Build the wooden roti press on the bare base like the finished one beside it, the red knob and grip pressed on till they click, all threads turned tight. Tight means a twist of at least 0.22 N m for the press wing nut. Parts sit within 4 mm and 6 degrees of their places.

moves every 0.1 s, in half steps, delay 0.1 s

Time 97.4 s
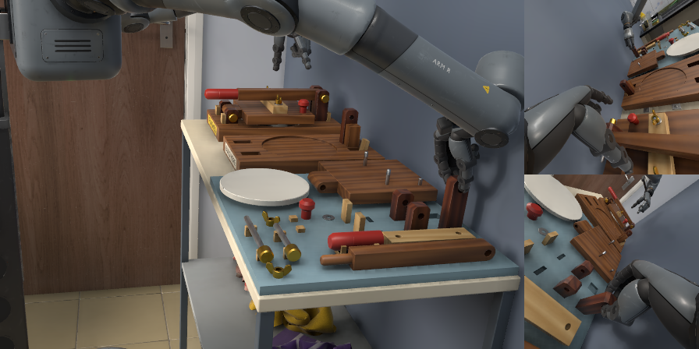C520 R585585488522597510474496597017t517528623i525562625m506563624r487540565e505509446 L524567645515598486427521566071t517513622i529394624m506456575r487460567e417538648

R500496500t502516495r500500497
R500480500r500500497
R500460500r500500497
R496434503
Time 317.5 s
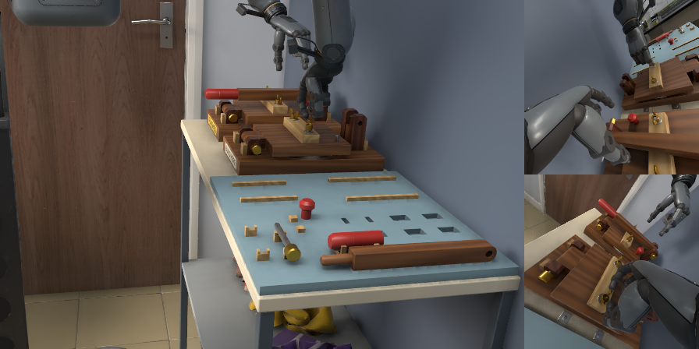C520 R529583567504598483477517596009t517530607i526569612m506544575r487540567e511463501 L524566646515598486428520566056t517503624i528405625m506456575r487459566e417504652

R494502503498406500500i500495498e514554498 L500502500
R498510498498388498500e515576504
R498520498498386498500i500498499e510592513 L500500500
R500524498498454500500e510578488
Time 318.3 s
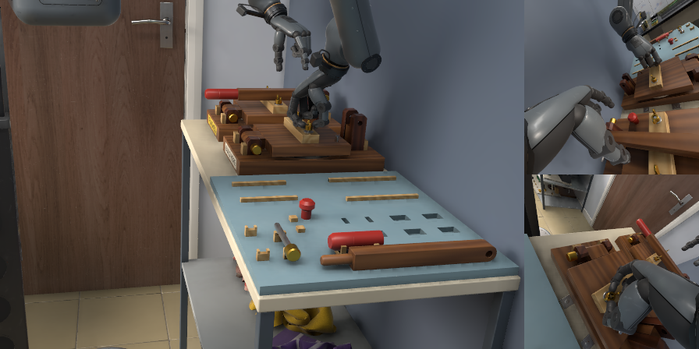C520 R529589568510598485445518582006t517530607i525563609m506544575r487540567e515481496 L524567646515598486428520566056t517503624i528405625m506456575r487459566e418504652

R502498498504620499500i500499500
R502498500504608499500t500499500i500498499
R500498500502592500500t501502499i500496498m500500498r500500498
R500498498502582502500t501505498i500494497m500500497r500500497e481456544
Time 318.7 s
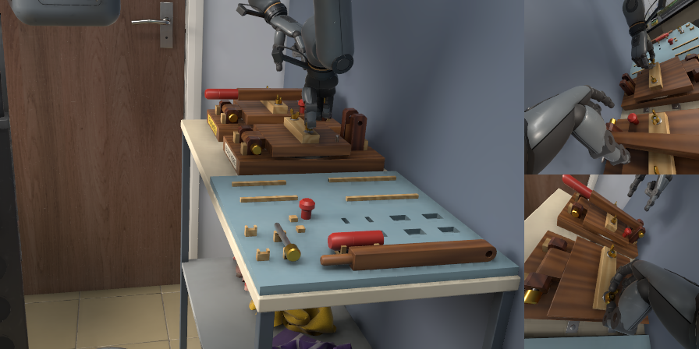C520 R529588567495598483524518595007t517529607i525563609m506544575r487540567e514469495 L524567646515598486428520566056t517503624i528405625m506456575r487459566e418504652

R502498498504590499500i500495498e485472533
R501498496502608500500t501503499i500497498m500500497r500500497e495494517
R497500492502616500500m500500497r500500497e510528488
R492502491500618502500t501500501i500498499m500500497e523568466
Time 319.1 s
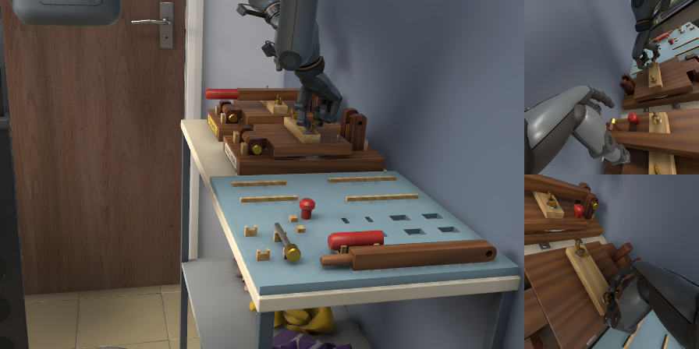C520 R529589567485598491582517555004t517532606i525561609m506544571r487540563e511464502 L524566646515598486428520566056t517503624i528405625m506456575r487459566e418504652

R492500491500618502500m500500497r500501498e518572483
R493502493500620502500m500500499r500501500e505552515
R494502499502620500500m500500501e495540543
R492500503502616500500m500500502r500500502
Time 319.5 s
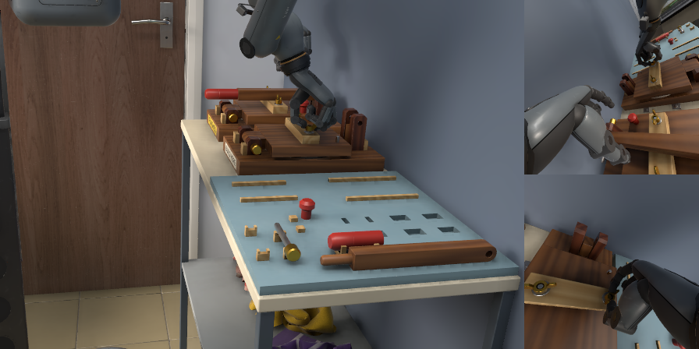C520 R528589566483598506594518471004t517532607i525561609m506544568r487541561e514476500 L524567646515598486428520566056t517503624i528405625m506456575r487459566e418504652

R496496503500546500500m500500503
R502492502498452500500r500499502e502478486
R506486499498396500500m500500502e504458465
R504480499498382500500i500499500r500500502e506458448
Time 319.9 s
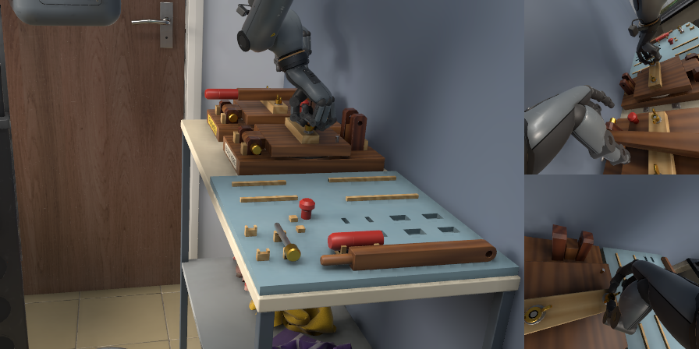C520 R528588566484598507591518463004t518532608i525560609m506544571r487541563e514478503 L524567646515598486428520566056t517503624i528405625m506456575r487459566e418504652

R502480502498380500500t499499500i500502500m500500503r500500503e505466442
R503486504498380500500t499498500i500503501e506488436
R503492506498380500500e506502436
R503498506500380500500t500499500
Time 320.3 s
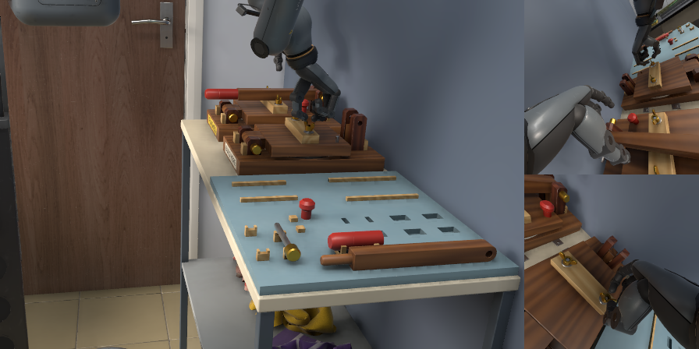C520 R528584566484598490586518547005t517531608i525562609m506544574r487540566e515471492 L524566646515598486428520566056t517503624i528405625m506456575r487459566e418504652

R503500506500380500500
R501498508500382500500
R502494510500402500500
R502492510502432500500e478464566
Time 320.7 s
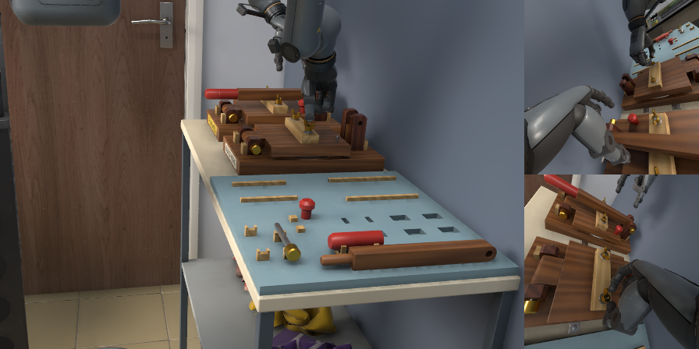C520 R529584567497598482519518596007t517530607i525563610m506544575r487540566e513466492 L524566645515598486428520566056t517503624i528405625m506456575r487459566e418504652

R501494506502450500500i500500499e494498525
R500500498498456500500e503516508
R499502494498456500500
R498502500498438500500e502522514
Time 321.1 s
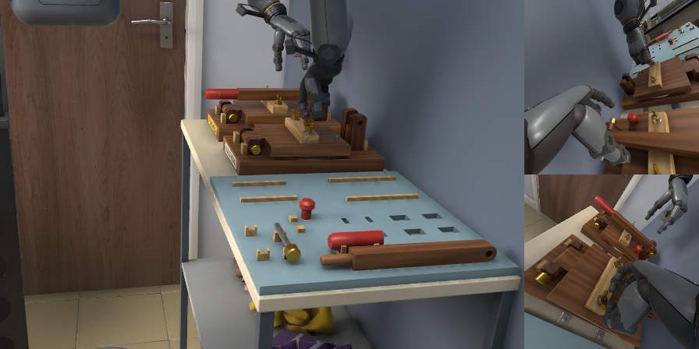C520 R529584568504598483481518596007t517530607i525563609m506544575r487540566e511462501 L524566646515598486428520566056t517503624i528405625m506456575r487459566e418504652

R495500509498410500500e508544513
R493506507498390500500e513570508
R496518501496382501500e507580517
R501524496498436500500e504560514
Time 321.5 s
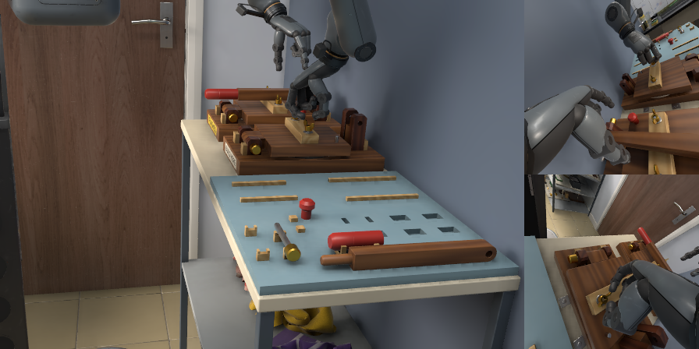C520 R528584569514598489423518561007t517530607i525563608m506544575r487540566e513471503 L524567646515598486428520566056t517503624i528405625m506456575r487459566e418503652

R503526495500530500500
R507524495502596500500i500503504
R509520491502618502500i500505506
R508518489502622502500i500507508
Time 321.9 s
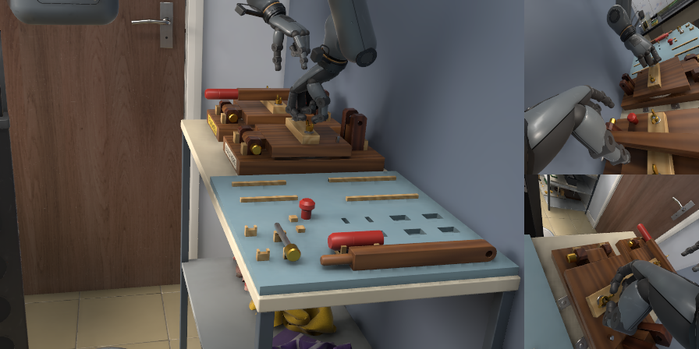C520 R528586569511598486441518579004t517530607i525558603m506544575r487540566e514476501 L524566646515598486428521566056t517503624i528405625m506456575r487459566e418503652

R508518489502622502500i500508508
R506518487502622502500i501509509
R502518486502622502500i500510510
R498518486502622502500i501511510e490482526
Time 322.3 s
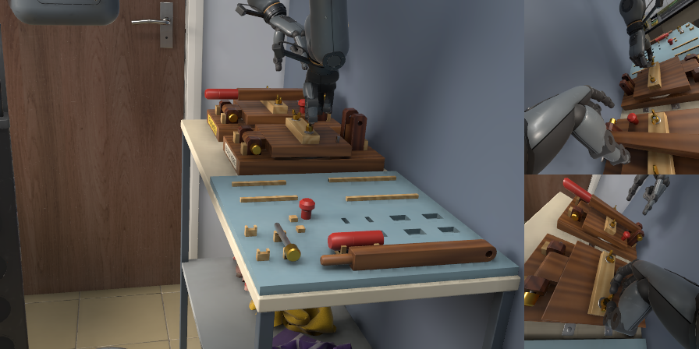C520 R529586568496599484525517595004t516530607i525558604m506544575r487540566e513467497 L524566646515598486428520566056t517503624i528405625m506456575r487459566e418504652

R494520487502622502500i501512510e503514504
R490524485501622504500t502500500i501513510e517556477
R485526484499622504500t503500500i501514509e522586470
R485526484497622507500i501515510e512580502 L502502502
